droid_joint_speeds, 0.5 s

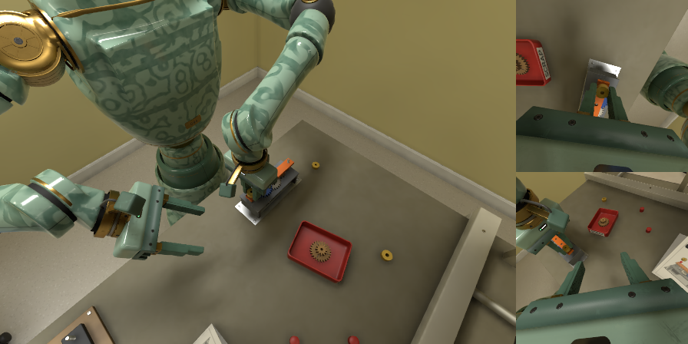R joints 49 74 -45 127 -114 50 -16, 483 -224 176, 51 58 -64, 75 -66 0, 66. L joints 103 -1 -106 80 -111 90 -34, 467 -63 92, 0 1 -100, -100 -4 -1, 21. Torso joints 285. Base. Camera 676 -265 588, -39 42 -82, 73 68 0

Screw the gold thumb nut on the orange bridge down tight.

[0.00, 0.00, 0.00, 0.00, 0.00, 0.00, 0.00, 0.40, 0.11, -0.03, -0.14, 0.02, 0.20, -0.17, -2.05, 0.86, 0.000, 0.000, 0.000, 0.000]
